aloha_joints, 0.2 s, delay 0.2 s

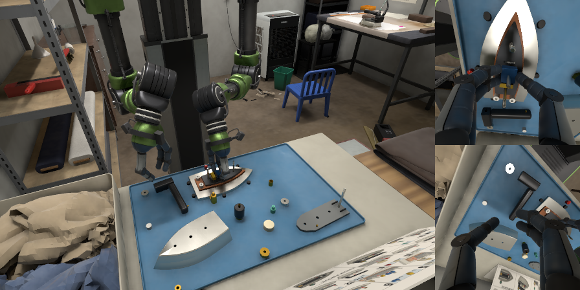R joints -14 -7 131 -35 -100 -132, 418 -202 955, 0 1 -100, -67 74 1, 28, tips 0 -23 146, 12 22 147, -12 22 147. L joints -44 -7 114 -27 -78 -135, 379 -10 853, -3 -1 -100, 100 2 -3, 21, tips 0 21 145, 12 -17 146, -12 -17 146. Torso joints 654. Base. Camera 975 -220 1419, -76 26 -59, 36 93 -4
[-0.775, -0.131, 1.984, -0.463, -1.369, -2.357, 0.17, 0.000, 0.021, 0.145, 0.012, -0.017, 0.146, -0.012, -0.017, 0.146, -0.238, -0.121, 2.284, -0.605, -1.745, -2.307, 0.22, 0.000, -0.023, 0.146, 0.012, 0.022, 0.147, -0.012, 0.022, 0.147, 0.654, 0.000, 0.000, 0.000]

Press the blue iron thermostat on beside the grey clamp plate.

[-0.783, -0.128, 1.972, -0.480, -1.370, -2.355, 0.05, 0.000, 0.009, 0.142, 0.012, -0.007, 0.143, -0.012, -0.008, 0.142, -0.238, -0.121, 2.284, -0.605, -1.745, -2.307, 0.21, 0.000, -0.023, 0.146, 0.012, 0.022, 0.147, -0.012, 0.022, 0.147, 0.654, 0.000, 0.000, 0.000]
